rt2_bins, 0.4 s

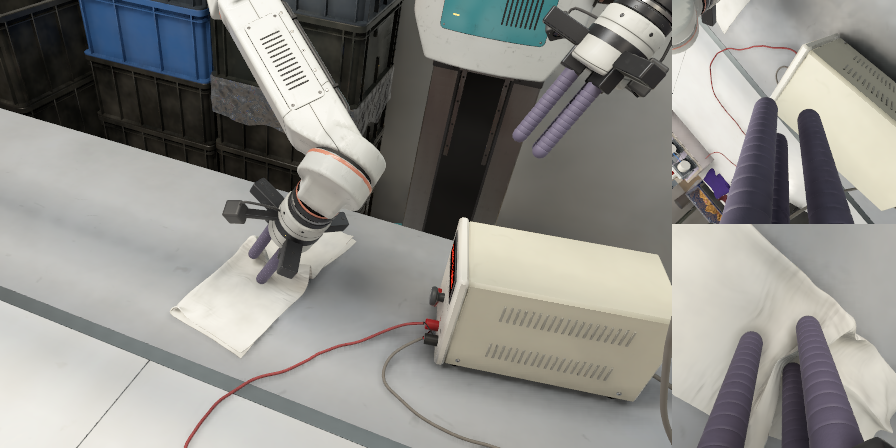R 620 -206 19, -9 -46 -88, -18 -87 47, 32. L 557 107 282, 32 -39 -87, -73 48 -48, 20. Camera 1152 67 569, -75 -24 -62, -36 93 8

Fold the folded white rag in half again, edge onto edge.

0 129 132 126 128 128 128 232 128 128 128 128 128 128 211
